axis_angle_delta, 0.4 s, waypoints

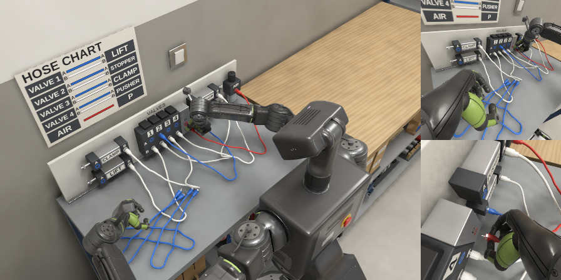R 659 -70 71, 45 38 -81, 1 -91 -42, 2, tips 16 34 106, 19 57 108, 6 45 63, -10 43 56, -22 41 51. L 361 344 184, -17 -65 -74, -97 25 0, 14, tips 17 -26 106, 17 -67 107, 6 -44 75, -10 -40 66, -21 -39 59. Base. Camera -284 616 1147, 55 -46 -70, -67 -74 -4

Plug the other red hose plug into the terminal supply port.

right position: 0.2 -0.1 -0.1; rotation: 0.07 0.65 -0.76 2.0; gripper: 0.0; thumb: 0.3 1.7 -0.9; index: 0.3 -1.7 -1.1; middle: 0.0 -0.1 0.0; ring: 0.0 0.0 0.0; little: 0.0 0.0 0.0
left position: -0.1 0.0 0.0; rotation: 0.53 -0.04 -0.85 0.4; gripper: 1.4; thumb: 0.0 0.0 -0.1; index: -0.1 0.0 0.0; middle: 0.0 0.0 0.0; ring: 0.0 0.0 0.0; little: 0.0 0.0 0.0
base: 0.0 0.0 0.1
